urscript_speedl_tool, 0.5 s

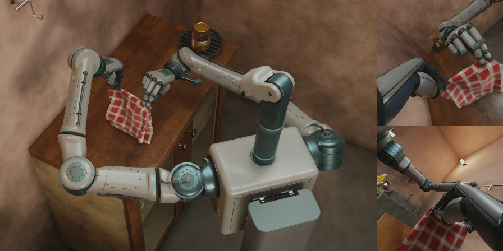R -113 1294 1094, -53 53 -66, -28 -85 -45, 0, tips 16 43 122, 22 56 121, 7 53 125, -8 29 64, -17 31 56. L -219 1275 1154, 0 100 0, -52 0 -85, 0, tips 18 -43 122, 23 -57 122, 6 -51 123, -8 -29 64, -17 -31 56. Camera 2358, 1 79 61, 100 -1 0

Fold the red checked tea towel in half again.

speedl(in_tool([0.002, 0.000, -0.006, -0.04, 0.01, -0.01]), a=5) # right
rq_move(254) # right
set_thumb([0.000, 0.000, 0.000]) # right
set_index([0.000, 0.000, 0.000]) # right
set_middle([0.000, 0.000, 0.000]) # right
set_ring([0.000, 0.000, 0.000]) # right
set_little([0.000, 0.000, 0.000]) # right
speedl(in_tool([0.001, -0.004, 0.012, 0.00, 0.00, 0.00]), a=5) # left
rq_move(255) # left
set_thumb([0.000, 0.000, 0.000]) # left
set_index([0.000, 0.000, 0.000]) # left
set_middle([0.000, 0.000, 0.000]) # left
set_ring([0.000, 0.000, 0.000]) # left
set_little([0.000, 0.000, 0.000]) # left
